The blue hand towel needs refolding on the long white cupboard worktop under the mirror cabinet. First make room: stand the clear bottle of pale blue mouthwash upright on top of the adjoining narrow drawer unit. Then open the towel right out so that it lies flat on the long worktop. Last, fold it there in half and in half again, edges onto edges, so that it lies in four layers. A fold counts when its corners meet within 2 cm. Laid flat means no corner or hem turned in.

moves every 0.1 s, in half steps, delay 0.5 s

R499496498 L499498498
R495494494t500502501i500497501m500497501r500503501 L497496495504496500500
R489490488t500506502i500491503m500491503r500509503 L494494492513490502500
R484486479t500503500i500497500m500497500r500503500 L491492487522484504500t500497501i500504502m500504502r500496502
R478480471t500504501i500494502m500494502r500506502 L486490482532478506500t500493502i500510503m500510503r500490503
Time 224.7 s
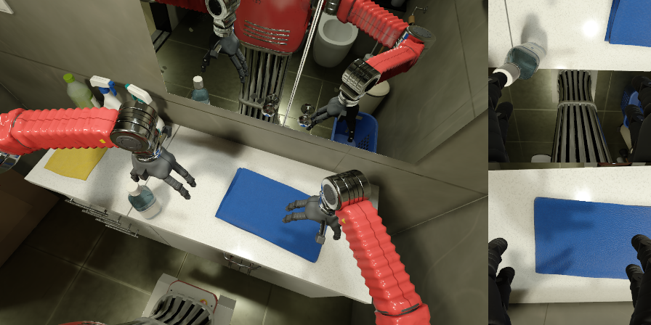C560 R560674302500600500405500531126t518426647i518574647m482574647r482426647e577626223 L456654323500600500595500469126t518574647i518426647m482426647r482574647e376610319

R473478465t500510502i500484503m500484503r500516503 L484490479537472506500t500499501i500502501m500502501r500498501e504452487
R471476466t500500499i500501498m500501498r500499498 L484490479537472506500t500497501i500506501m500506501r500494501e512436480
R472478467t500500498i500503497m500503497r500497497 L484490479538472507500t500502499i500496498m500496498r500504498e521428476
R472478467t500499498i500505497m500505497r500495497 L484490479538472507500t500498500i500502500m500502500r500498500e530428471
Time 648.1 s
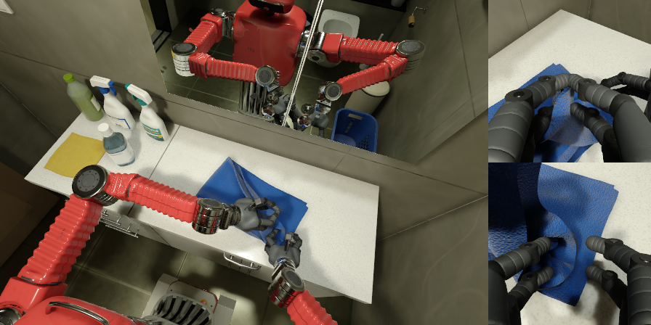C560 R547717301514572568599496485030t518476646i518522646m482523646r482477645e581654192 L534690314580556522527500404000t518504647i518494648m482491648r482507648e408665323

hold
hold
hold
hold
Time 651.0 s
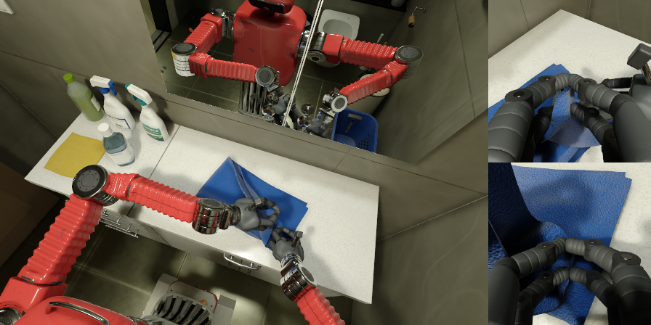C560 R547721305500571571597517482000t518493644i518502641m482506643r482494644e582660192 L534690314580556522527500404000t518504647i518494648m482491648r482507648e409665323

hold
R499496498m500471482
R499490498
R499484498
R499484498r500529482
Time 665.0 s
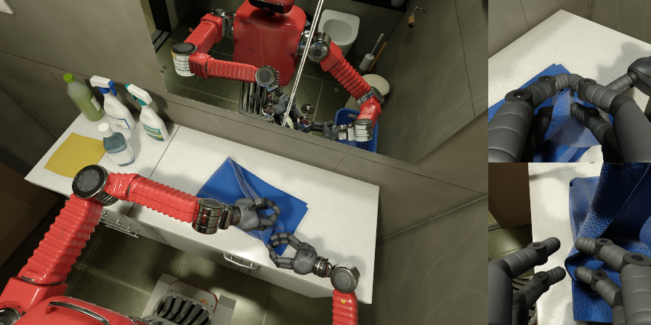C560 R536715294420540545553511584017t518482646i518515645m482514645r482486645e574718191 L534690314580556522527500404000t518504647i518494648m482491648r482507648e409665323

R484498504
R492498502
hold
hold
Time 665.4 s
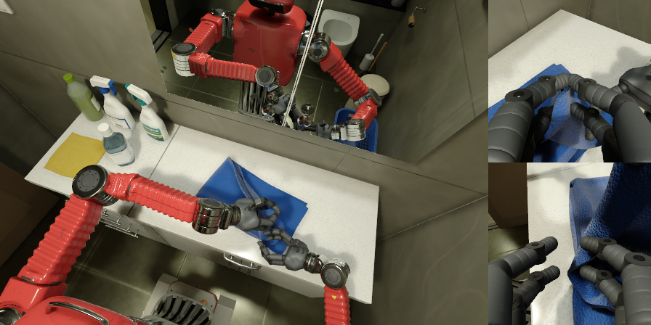C560 R531716297420540545553511584023t518480647i518519647m482519646r482481646e573720194 L534690314580556522527500404000t518504647i518494648m482491648r482507648e409665323

Rm500501501
hold
hold
hold
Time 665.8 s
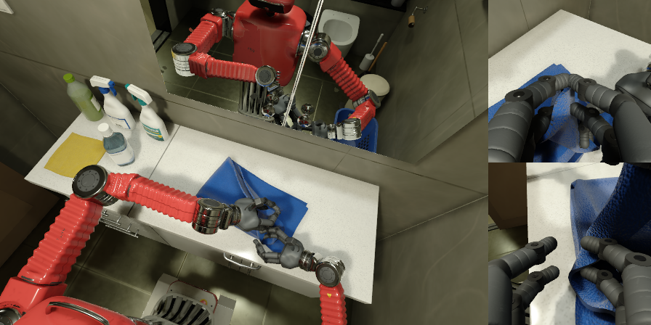C560 R528716299420540545553511584024t518480647i518520647m482520646r482480646e573721195 L534690314580556522527500404000t518504647i518494648m482491648r482507648e409665323

Rt500501500i500499500m500499500r500501500
R499496498
R497496499t500502500i500498500m500497499
R495496498i500497500m500496499r500502500
Rt500506498i500490497m500489497r500509497
R496496497t500503500i500498500m500498500r500502500
R495496498t500503499i500496499m500497499r500504499
Rt500509497i500487495m500488495r500513496
R496498500t500501501i500499501m500499501r500500501
Ri500503502m500503502r500498502
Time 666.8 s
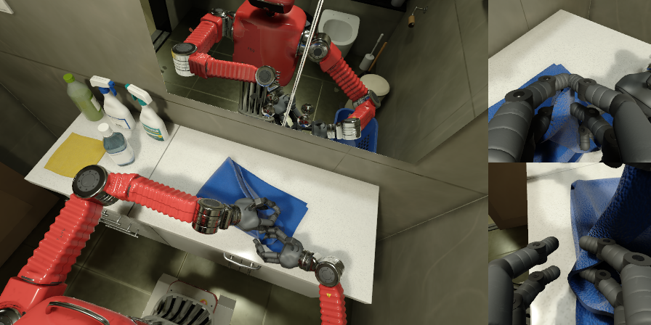C560 R527716299420540545553511584021t518482647i518518647m482518646r482481646e573721195 L534690314580556522527500404000t518504647i518494648m482491648r482507648e409665323

R497498499t500502500i500497500m500495499r500505499
Rt500500501i500501501m500501501r500499501
Rt500503500i500497501m500497501r500502501
R497498499t500503501i500498501m500498501r500502501
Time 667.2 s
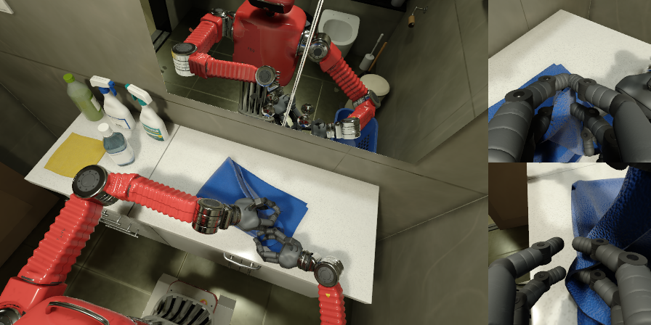C560 R526716299420540545553511584002t518490644i518507644m482509644r482491644e573721195 L534690314580556522527500404000t518504647i518494648m482491648r482507648e409665323

Rt500505500m500496500r500504500
Rt500505500i500495500m500495500r500505500
Rt500505500i500496500m500495500r500505500
Rt500505500i500495500m500494500r500506500
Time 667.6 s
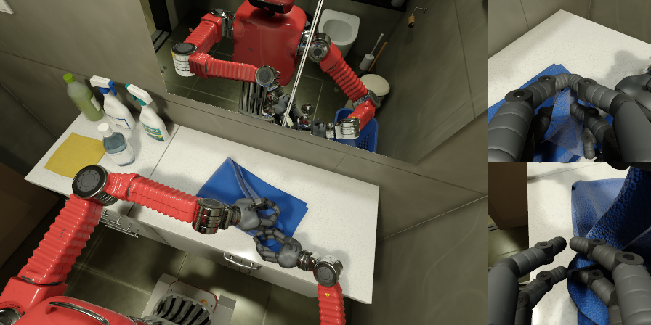C560 R526716299420540545553511584004t518489646i518508645m482510646r482490646e573721195 L534690314580556522527500404000t518504647i518494648m482491648r482507648e409665323

R500496500t500506499i500493499m500492499r500508499
R498496501t500506499i500493499m500491498r500509498
Rt500511495i500485493m500484492r500516492
Rt500520489i500472483m500470483r500530483
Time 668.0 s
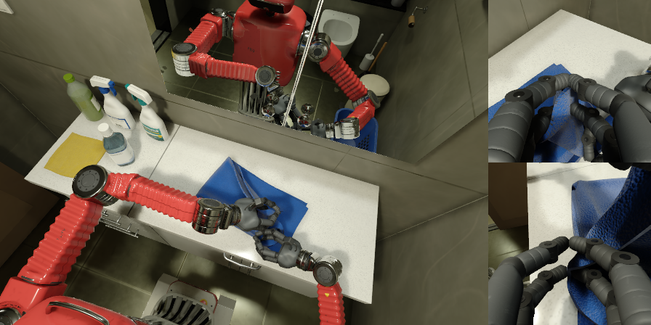C560 R526716299420540545553511584000t518493647i518507647m482509647r482491647e573721196 L534690314580556522527500404000t518504647i518494648m482491648r482507648e409665323

Rt500528482i500461472m500459472r500541472
Rt500529481i500460471m500459471r500541471
Rt500528482i500461472
R499498498
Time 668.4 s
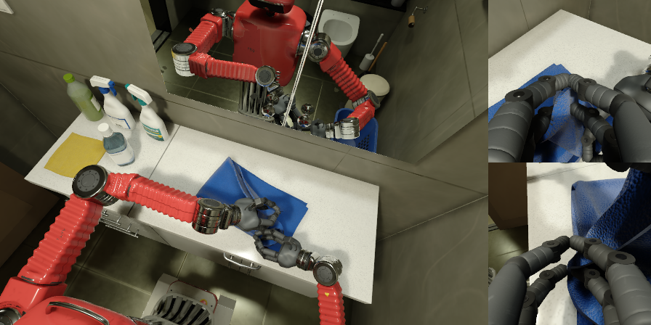C560 R526716299420540545553511584000t518495648i518507649m482508649r482491649e573721196 L534690314580556522527500404000t519504647i518494648m482491648r482507648e409665323

hold
hold
hold
hold
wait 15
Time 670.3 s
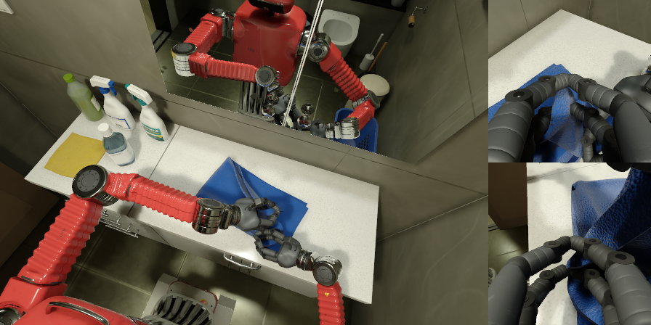C560 R526716299420540545553511584000t518497647i518506648m482507648r482492648e573721196 L534690314580556522527500404000t518504647i518494648m482491648r482507648e409665323

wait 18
R504496495
R511496494
R518496491
R523496488
R525496487
R526498489
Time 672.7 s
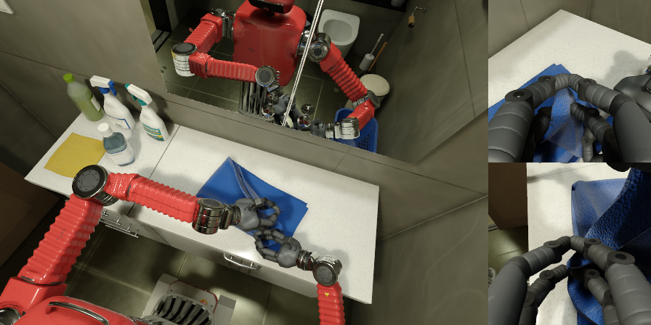C560 R526716299420540545553511584000t518497647i518506648m482507648r482492648e573721196 L534690314580556522527500404000t518504647i518494648m482491648r482507648e409665323

R526498489
R526496489
R526494489
R525496487
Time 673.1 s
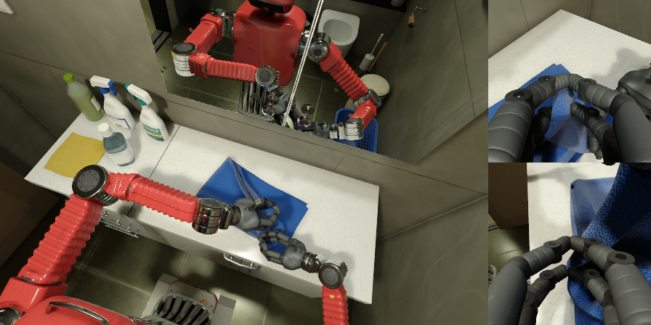C560 R529716298420540545553511584000t518497647i518506648m482507648r482492648e573720194 L534690314580556522527500404000t518504647i518494648m482491648r482507648e409665323

R525498487
R523496488
R518496491
R511498494
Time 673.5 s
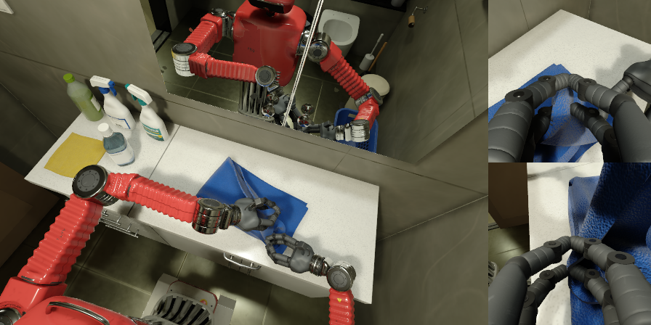C560 R536716295420540545553511584000t518497647i518506648m482507648r482492648e573720192 L534690314580556522527500404000t518504647i518494648m482491648r482507648e408665323

R505498497
hold
hold
hold
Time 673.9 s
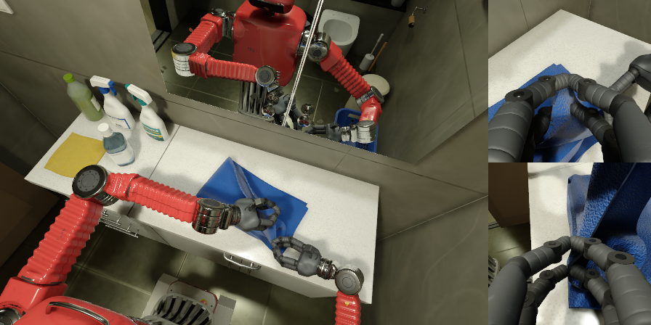C560 R541715293420540545553511584000t518497647i518506648m482507648r482492648e574718190 L534690314580556522527500404000t518504647i518494648m482491648r482507648e409665323

hold
hold
hold
hold
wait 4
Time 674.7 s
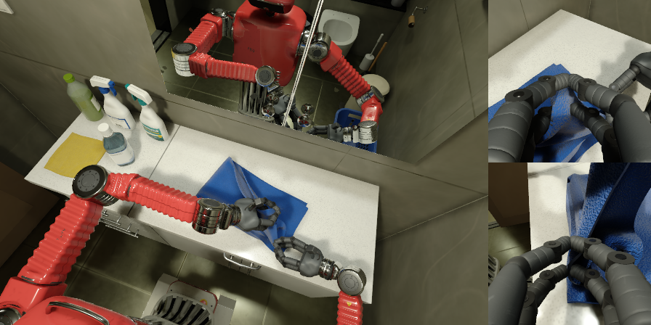C560 R542715293420540545553511584000t518497647i518506648m482507648r482492648e574718190 L534690314580556522527500404000t518504647i518494648m482491648r482507648e409665323

Rr500541472
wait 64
R501498497 L504500500
L511504503
R503498496 L520510508
R503498496 L525512509
R504498498 L531516511
R504496498 L532518513
R505496497 L533518512
R504498495 L532516513
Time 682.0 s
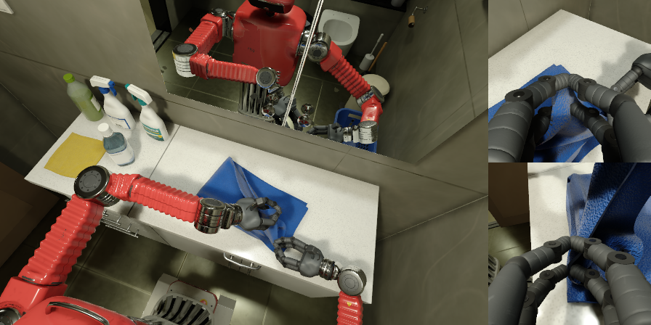C560 R542716293420540545553511584000t518497647i518506648m482507648r482492648e574718190 L536691314580556522527500404000t518504647i518494648m482491648r482507648e409666323

R504498495 L531518511
R503498496 L527518513
R504498495 L525520514
R503498494 L525520514
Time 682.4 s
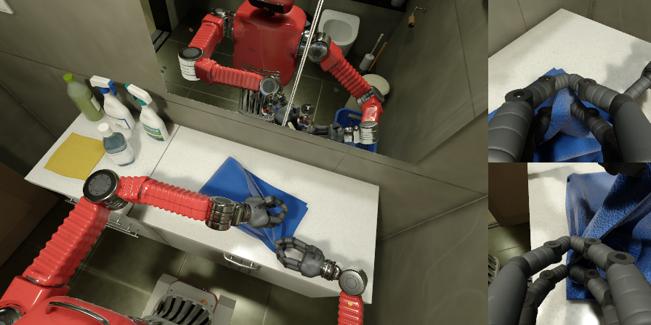C560 R543716293420540545553511584000t518497647i518506648m482507648r482492648e574718190 L542695317580556522527499404000t518504647i518494648m482491648r482507648e415668321

R503498494 L525520514
R503498494 L523520515
R503500494 L523518515
R501500493 L519514515
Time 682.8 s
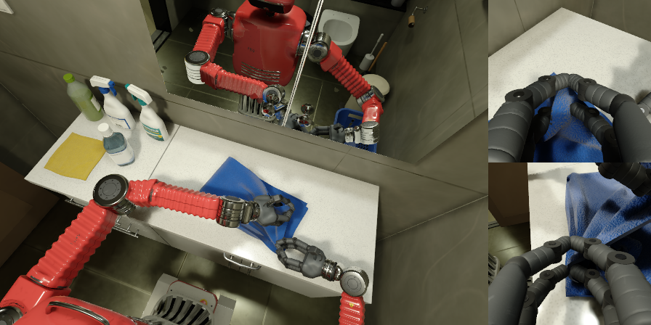C560 R544716292420540545553511584000t518497647i518506648m482507648r482492648e574718190 L549700320580556522527499404000t518504647i518494648m482491648r482507648e420671319

L513508511
L507504510
R497500495 L503500510
hold
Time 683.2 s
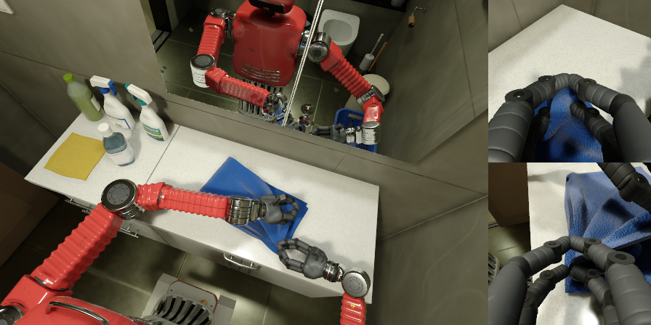C560 R545716292421540546553511584000t518497647i518506648m482508648r482492648e574718189 L554705323580556521526499404000t519504647i518494648m482492648r482507648e425674317

hold
hold
hold
hold
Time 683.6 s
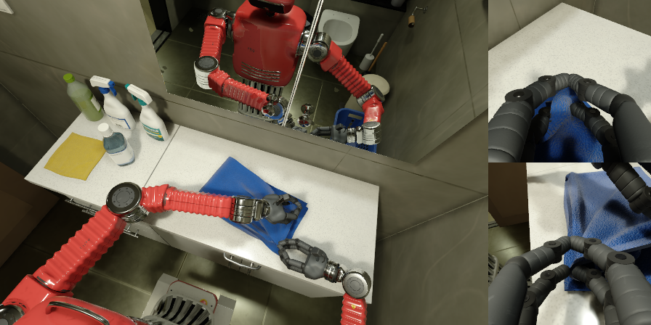C560 R545716291421540546554510584000t518497647i518506648m482509649r482493648e574718189 L557707324580556521526499404000t519504647i518494648m482492648r482508648e428676315

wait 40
Rr500539472
Rt500519488i500470481m500467480r500531481
R494498497t500509495i500484492m500481491r500517492
Rt500497499i500500498m500496497r500501498
Rt500500499i500499498m500494497r500502498
R495500496t500497499i500502499m500495497r500499498
Rt500495500i500505500m500498497r500495499 L500496500
Rt500492500i500508500m500502497r500490499
Rt500491500i500510500m500505497r500487499
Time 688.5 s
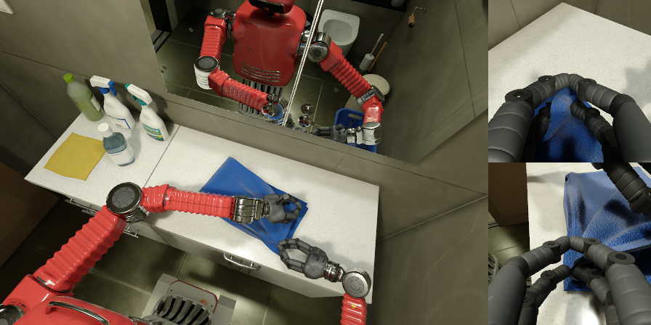C560 R545716292421540546554510584000t518495647i518506648m482511649r482493648e574718189 L557708324580556521526499404000t519504647i518494648m482492648r482508648e428676315

Rm500507500r500492500
Rr500497501
hold
Rt500498500i500502500m500503501r500499500
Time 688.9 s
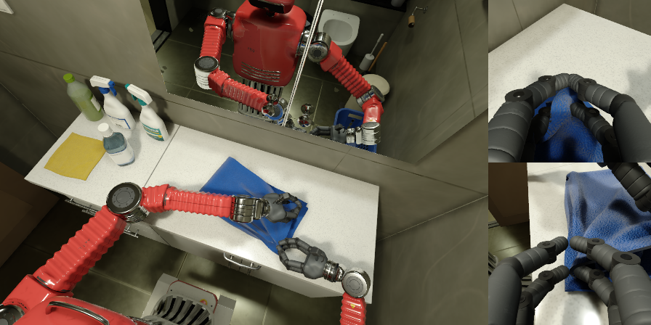C560 R545716291420540545553511584003t518490647i518509647m482511647r482490646e574718189 L557707325580556522527499404000t519504647i518494648m482492648r482507648e428676315

R501496497t500497500i500503500m500503501r500498500
Rt500498500i500501500m500502501r500499500
R502498495t500496500i500504500m500504500r500496500
Rt500499500i500501500m500502500r500499500
R502498495t500496500i500505500m500504500r500496500
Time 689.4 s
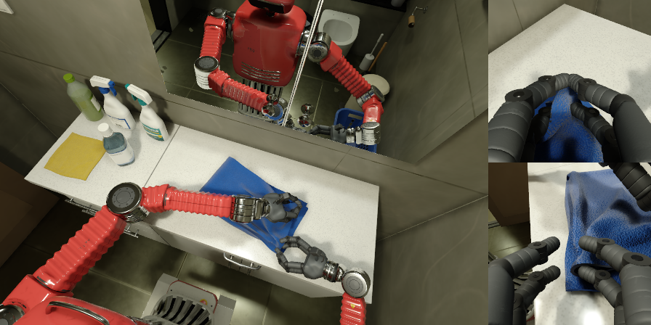C560 R545716291420540545553511584020t518483647i518518647m482518646r482481647e574718189 L557707325580556522527500404000t519504647i518494648m482492648r482507648e428676315

R505496493503500501500t500499500i500501500m500501500r500499500
R509496491t500496500i500504500m500504500r500495500
R512498492502500504500t500499500i500501500m500501500r500499500
R512498492503500505500t500496500i500504500m500504500r500496500
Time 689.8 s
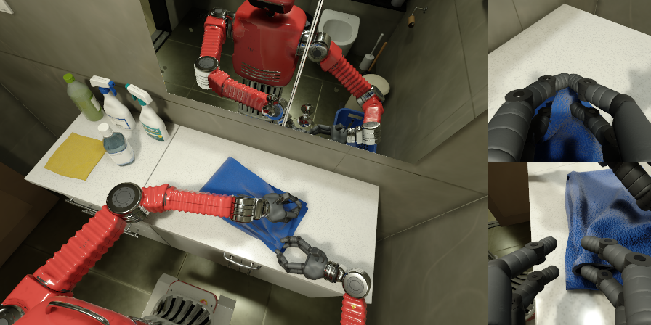C560 R545716291420540545553511584025t518480647i518520647m482520647r482480647e574718189 L557707325580556522527500404000t519504647i518494648m482492648r482507648e428676315

R513498491503502505500t500499500i500501500m500501500r500499500
R512496489503502505500t500496500i500504500m500504500r500496500
R512496489502500504500t500499500i500501500m500501500r500499500
R512498489504500503500t500496500i500504500m500504500r500496500
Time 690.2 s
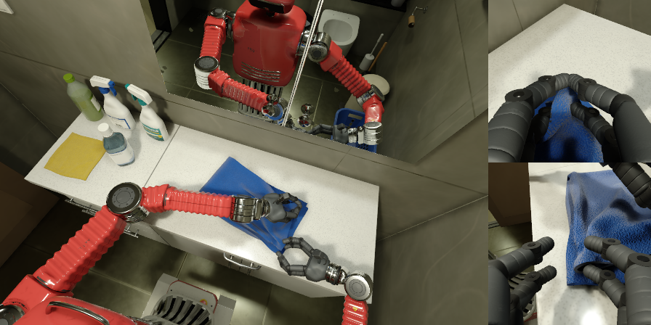C560 R547716290420539546553510584032t518476647i518524647m482524647r482476647e573718188 L557707325580556522527500404000t519504647i518494648m482492648r482507648e428676315

R512498492505500504500t500499500i500501500m500501500r500499500
R511498490503500505500t500496500i500504500m500504500r500496500e498500492
R511496490502500504500t500499500i500501500m500501500r500499500
R508498494t500496500i500505500m500505500r500496500
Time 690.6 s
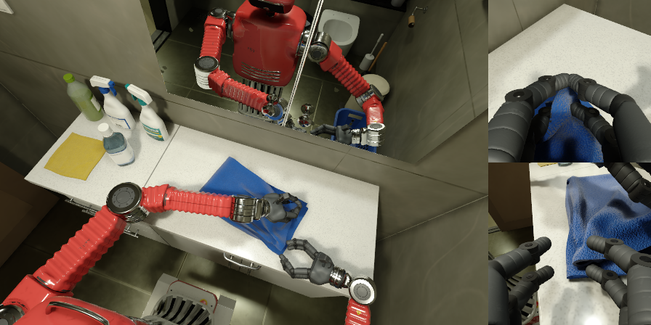C560 R549716288419535547553511584038t518473647i518527647m482527647r482473647e572720186 L557707325580556522527500404000t519504647i518494648m482492648r482507648e428676315

R503498496501500502500t500494500i500507500m500507500r500493500
Rt500491500i500510500m500510500r500490500
hold
hold
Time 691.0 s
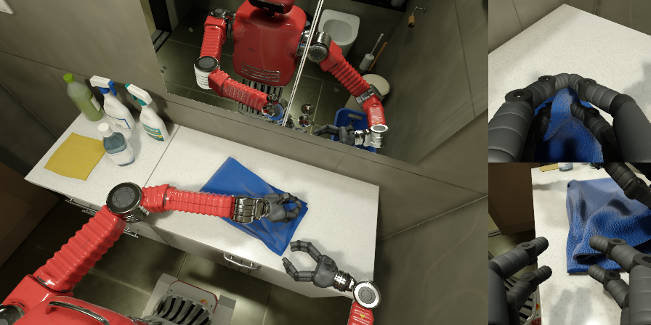C560 R552716286418532548553511584044t518470647i518530647m482530647r482470647e571721185 L557707325580556522527500404000t519504647i518494648m482492648r482507648e428676315

Rt500498500
hold
hold
hold
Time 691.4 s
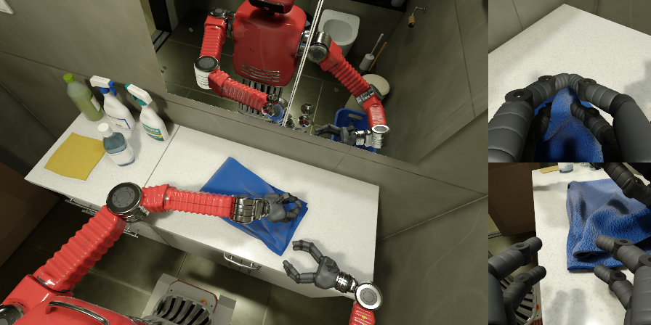C560 R553716286418531548553511584059t518462647i518537647m482537647r482463647e571721185 L557707325580556522527500404000t519504647i518494648m482492648r482507648e428676315

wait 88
R510496502t500499500i500501500m500501500r500499500
R521496505504500503500i500502500m500502500r500498500
R535498511505500504500t500497500i500504500m500504500r500496500
R548498514505500506500t500499500i500502500m500502500r500498500
R556498516506498508500t500496500i500504500m500504500r500496500
R558498517508498507500t500498500i500502500m500502500r500498500
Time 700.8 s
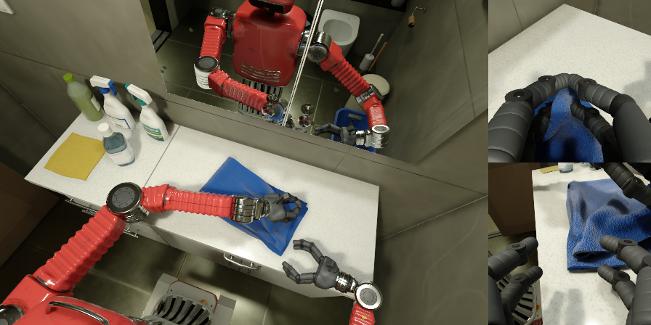C560 R553716286418531548553511584065t518459647i518540647m482540647r482460647e571721185 L557707325580556522527500404000t519504647i518494648m482492648r482507648e428676315

R559498519508500507500t500495500i500505500m500505500r500495500
R559496519508500507500t500498500i500502500m500502500r500498500
R557498518505500506500t500496500i500505500m500505500r500495500
R554496517505500506500t500498500i500502500m500502500r500498500
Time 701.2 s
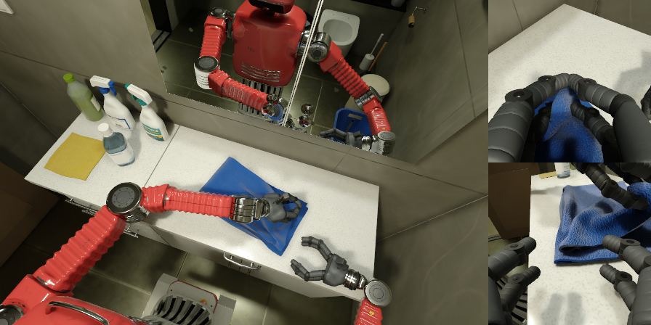C560 R562716288417526549552510585070t518457647i518543647m482543647r482457647e572721189 L557707325580556522527500404000t519504647i518494648m482492648r482507648e428676315

R540496511505500504500t500495500i500505500m500505500r500495500
R522496507504500503500t500495500i500505500m500505500r500495500
R510496502
hold
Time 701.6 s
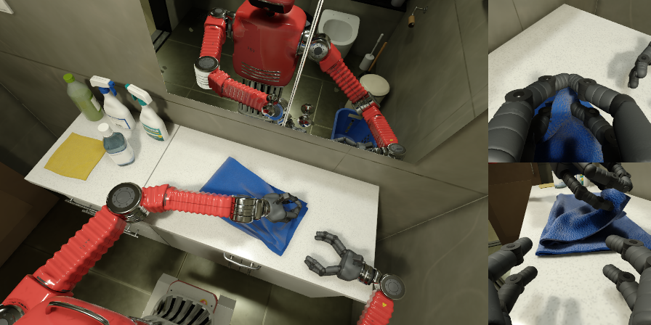C560 R574716292415518549551508586077t518453647i518546647m482546647r482454647e573720199 L557707325580556522527500404000t519504647i518494648m482492648r482507648e428676315

hold
R499498498
hold
hold
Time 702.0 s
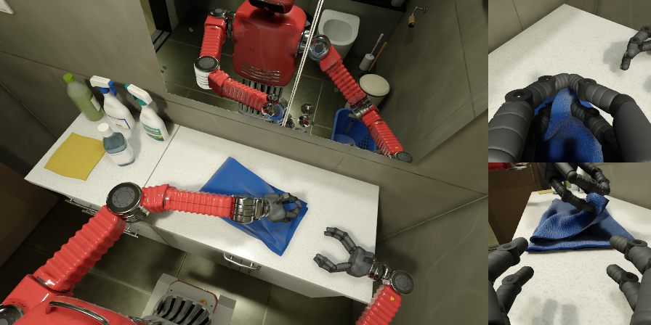C560 R581715295414514549550507586088t518448647i518552647m482552647r482448647e574718209 L557707325580556522527500404000t519504647i518494648m482492648r482507648e428676315

hold
hold
hold
hold
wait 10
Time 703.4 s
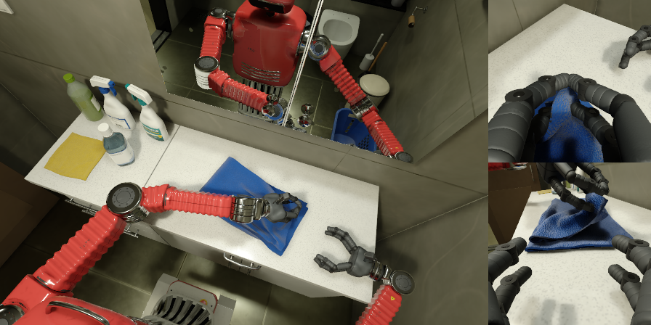C560 R582716295414514549551507586090t518447647i518553647m482553647r482447647e574718209 L557707325580556522527500404000t519504647i518494648m482492648r482507648e428676315

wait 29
R490498498r500501500 L496492497
R479498495498500496500t500502500 L495488494
R462500493499500494500t500503500 L490482489
R448502491498502492500t500508500i500494500m500493500r500507500 L486476487
R438504489498502492500t500501500i500501500m500500499r500501500 L487474489
R435502488497502490500t500501500i500498500m500498500r500502500 L488478490
R435504488497502490500i500498500m500497500r500503500 L494484492
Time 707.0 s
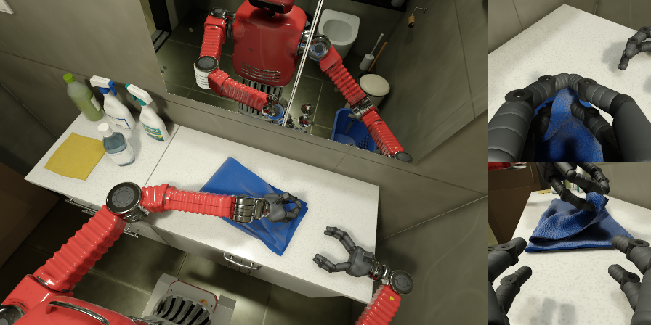C560 R580716295414514549551507586090t518447647i518553647m482553647r482447647e574718208 L556707325580556522527500404000t519504647i518494648m482492648r482508648e428676315

R438504489497502490500t500506500i500488500m500487500r500513500 L497490495
R450502490499500494500t500501500i500500499m500498500r500501500 L498494496
R462500493500500496500i500500499m500499500r500500499
R478500496499500498500m500505500r500494500
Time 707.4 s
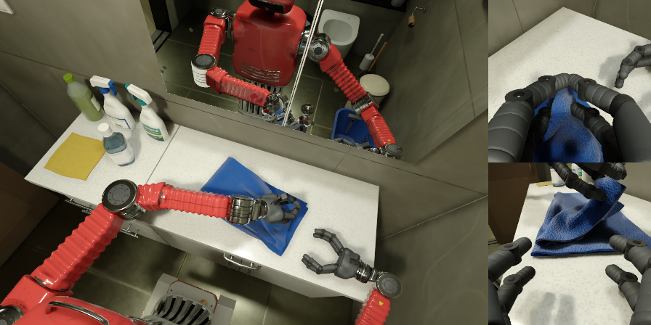C560 R569717293416520550552505585084t518452647i518551647m482550647r482451647e573721200 L554703323580556522527500404000t519504647i518494648m482492648r482507648e426674316

hold
hold
Rr500499500
hold
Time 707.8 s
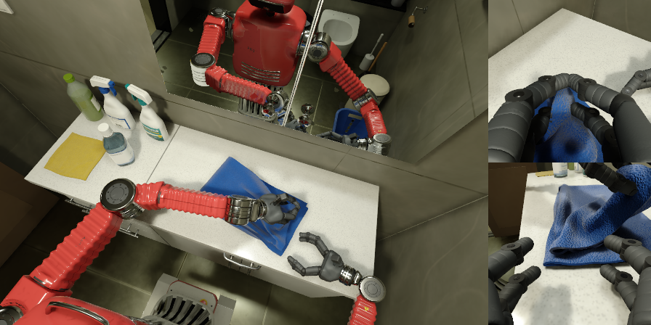C560 R558718292418526551553504585076t518454647i518546647m482544647r482457647e571723191 L553702322580556522527500404000t519504647i518494648m482492648r482507648e425673316

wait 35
L496494497
L494490497
L491482496
L487478496
L484476495
L484476495
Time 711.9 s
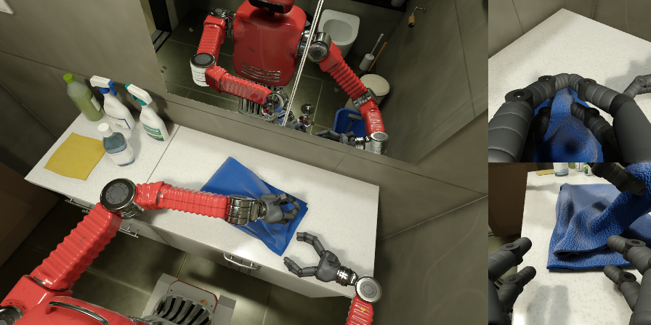C560 R556719291418527551553504584079t518452647i518548646m482548647r482452647e571723190 L553702322580556522527500404000t519504647i518494648m482492648r482507648e425673316

L487478493
L490482494
L494486497
L495490498
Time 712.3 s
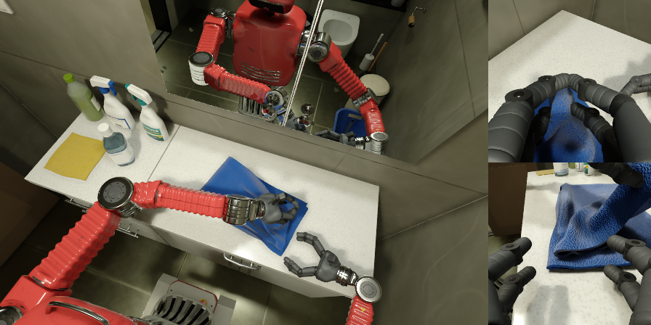C560 R556719291418527551553504584079t518452647i518548646m482548647r482452647e571723190 L552699322580556522527500404000t519504647i518494648m482492648r482507648e423671317

hold
hold
hold
hold
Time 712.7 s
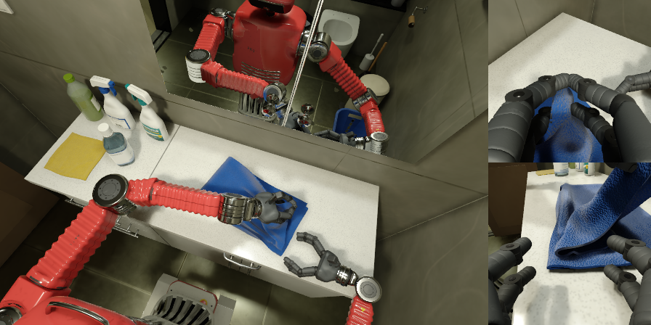C560 R556719291418527551553504584079t518452647i518548646m482548647r482452647e571723190 L549695321580556522527500404000t519504647i518494648m482492648r482507648e421669318

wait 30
R490496503501500502500
R482498509502500504500
R474498516505500506500
R469498518506500508500
R466498517506500508500
